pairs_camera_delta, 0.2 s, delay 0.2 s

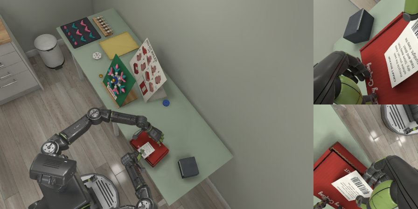R -98 320 1477, 47 -39 79, -38 72 58, 27, tips 15 27 124, 21 70 124, 4 68 126, -12 67 122, -28 69 110. L -10 244 1580, 6 34 94, -81 -54 24, 34, tips 16 -22 124, 21 -71 125, 4 -71 125, -12 -71 122, -28 -73 109. Base. Camera 2444, 10 -47 -88

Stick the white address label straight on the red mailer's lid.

R: position x=+1 y=+31 z=-41 rotation rx=-0.1 ry=+0.0 rz=+0.1 grip=+12 thumb thumb_x=+0 thumb_y=-7 thumb_z=+0 index index_x=+0 index_y=+5 index_z=+1 middle middle_x=+0 middle_y=+6 middle_z=+0 ring ring_x=+0 ring_y=+6 ring_z=+0 little little_x=+0 little_y=+6 little_z=+0 | L: position x=-1 y=+1 z=+6 rotation rx=-0.1 ry=+0.1 rz=+0.0 grip=+2 thumb thumb_x=-3 thumb_y=+2 thumb_z=+0 index index_x=+0 index_y=+0 index_z=+1 middle middle_x=+0 middle_y=+0 middle_z=+0 ring ring_x=+0 ring_y=+0 ring_z=+0 little little_x=+0 little_y=+0 little_z=+0 | base forward=+0 left=+0 turn_left=+0.0
